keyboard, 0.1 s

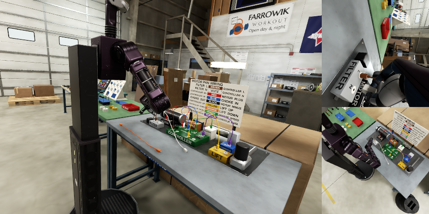R -27 340 1132, 62 72 32, -45 0 89, 4, tips 14 27 105, 14 48 105, 6 38 54, -8 35 48, -18 35 43. Base. Camera 463, 2 24 97, 100 -8 0

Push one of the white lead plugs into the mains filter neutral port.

> d11 f2 w12 i1 q1 l1 x4 middle 0 -1 1 ring -1 1 1
